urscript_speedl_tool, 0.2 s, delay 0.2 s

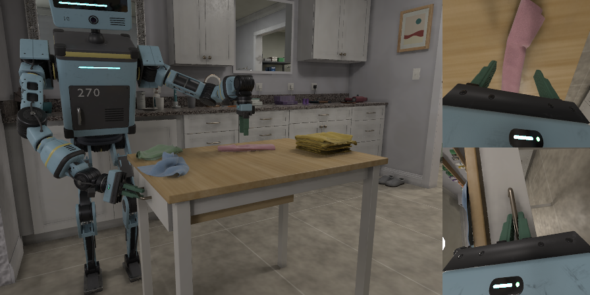R -289 343 993, 95 20 -22, -23 96 -12, 10. L 98 171 1306, 0 100 0, -13 0 99, 79. Base. Camera 1017, 0 18 98, 100 1 0

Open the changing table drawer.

speedl(in_tool([0.062, 0.025, -0.069, 0.00, 0.00, 0.00]), a=5) # right
rq_move(255) # right
speedl(in_tool([0.000, 0.000, 0.000, 0.00, 0.00, 0.00]), a=5) # left
rq_move(71) # left
set_base([0.000, 0.000, 0.00])
